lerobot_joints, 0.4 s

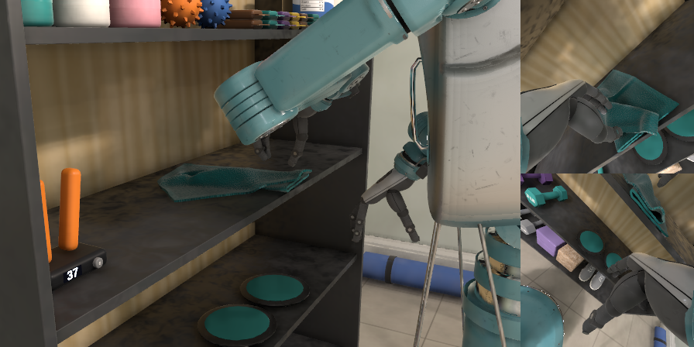R joints -16 13 -42 129 -29 -76 42, 252 -88 608, -17 0 -99, 99 0 -17, 96, tips 15 -12 123, 21 106 124, 4 106 125. L joints 69 9 -88 114 11 -107 92, 457 -27 762, 14 0 -99, -99 -4 -14, 40, tips 15 -19 124, 21 -75 125, 4 -74 125. Torso joints 182. Camera 0 922 1001, 45 -86 -25, -88 -47 0
{"right_j1.pos": -16.4, "right_j2.pos": 13.4, "right_j3.pos": -42.0, "right_j4.pos": 128.7, "right_j5.pos": -29.3, "right_j6.pos": -76.5, "right_j7.pos": 42.3, "right_grip.pos": 100, "right_thumb_x.pos": 15.0, "right_thumb_y.pos": -12.0, "right_thumb_z.pos": 123.1, "right_index_x.pos": 21.2, "right_index_y.pos": 105.6, "right_index_z.pos": 124.3, "right_middle_x.pos": 4.0, "right_middle_y.pos": 106.3, "right_middle_z.pos": 125.3, "left_j1.pos": 69.1, "left_j2.pos": 9.0, "left_j3.pos": -87.6, "left_j4.pos": 113.9, "left_j5.pos": 10.5, "left_j6.pos": -106.7, "left_j7.pos": 92.4, "left_grip.pos": 42, "left_thumb_x.pos": 15.1, "left_thumb_y.pos": -19.3, "left_thumb_z.pos": 124.4, "left_index_x.pos": 20.9, "left_index_y.pos": -74.7, "left_index_z.pos": 125.2, "left_middle_x.pos": 4.2, "left_middle_y.pos": -74.3, "left_middle_z.pos": 125.4, "t1.pos": 182.5}

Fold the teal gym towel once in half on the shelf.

{"right_j1.pos": -16.4, "right_j2.pos": 13.4, "right_j3.pos": -42.0, "right_j4.pos": 128.7, "right_j5.pos": -29.3, "right_j6.pos": -76.5, "right_j7.pos": 42.3, "right_grip.pos": 100, "right_thumb_x.pos": 15.0, "right_thumb_y.pos": -12.0, "right_thumb_z.pos": 123.1, "right_index_x.pos": 21.2, "right_index_y.pos": 105.6, "right_index_z.pos": 124.3, "right_middle_x.pos": 4.0, "right_middle_y.pos": 106.3, "right_middle_z.pos": 125.3, "left_j1.pos": 71.1, "left_j2.pos": 32.6, "left_j3.pos": -88.1, "left_j4.pos": 126.6, "left_j5.pos": 10.4, "left_j6.pos": -89.9, "left_j7.pos": 85.3, "left_grip.pos": 42, "left_thumb_x.pos": 15.0, "left_thumb_y.pos": -19.4, "left_thumb_z.pos": 124.4, "left_index_x.pos": 20.9, "left_index_y.pos": -75.3, "left_index_z.pos": 125.4, "left_middle_x.pos": 4.2, "left_middle_y.pos": -74.2, "left_middle_z.pos": 125.4, "t1.pos": 182.3}
